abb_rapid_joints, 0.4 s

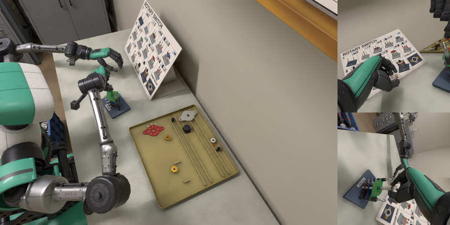R joints 133 36 -74 114 103 -59 -28, 489 65 139, 50 17 -85, -23 97 6, 6, tips 16 33 124, 16 63 125, 6 45 63, -10 43 56, -22 42 51. L joints 112 97 -79 134 74 -20 35, 569 224 78, 50 -43 -75, -75 22 -63, 20, tips 15 -30 124, 21 -64 125, 4 -65 125, -12 -65 122, -27 -67 109. Torso joints 52. Base. Camera 432 -577 806, 27 51 -82, 89 -45 2
T_ROB_R: MoveAbsJ [132.7,36.2,-74.2,113.8,103.0,-58.8,-28.2], vmax, fine, tool0;
T_ROB_R: g_MoveTo 6.4;
T_ROB_R: Set_thumb [15.8,32.6,124.4];
T_ROB_R: Set_index [16.2,63.0,125.0];
T_ROB_R: Set_middle [6.4,45.1,62.7];
T_ROB_R: Set_ring [-10.1,42.8,56.0];
T_ROB_R: Set_little [-22.1,42.1,51.0];
T_ROB_L: MoveAbsJ [111.8,97.3,-78.6,133.5,74.2,-19.9,34.9], vmax, fine, tool0;
T_ROB_L: g_MoveTo 19.7;
T_ROB_L: Set_thumb [14.8,-29.5,124.3];
T_ROB_L: Set_index [21.0,-63.9,125.2];
T_ROB_L: Set_middle [4.1,-64.6,124.9];
T_ROB_L: Set_ring [-12.4,-65.0,121.7];
T_ROB_L: Set_little [-27.4,-67.1,109.3];
Set_torso [52.4];
Set_base [0.0,0.0,0.0];

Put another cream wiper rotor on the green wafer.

T_ROB_R: g_MoveTo 9.4;
T_ROB_R: Set_thumb [15.8,29.9,124.6];
T_ROB_R: Set_index [15.7,65.7,125.3];
T_ROB_R: Set_middle [6.4,44.6,62.9];
T_ROB_R: Set_ring [-10.2,43.0,55.9];
T_ROB_R: Set_little [-21.7,42.2,51.0];
T_ROB_L: g_MoveTo 20.0;
T_ROB_L: Set_thumb [14.8,-29.3,124.3];
T_ROB_L: Set_index [21.0,-64.0,125.3];
T_ROB_L: Set_middle [4.1,-64.1,124.9];
T_ROB_L: Set_ring [-12.5,-65.2,121.7];
Set_base [0.1,0.0,0.0];
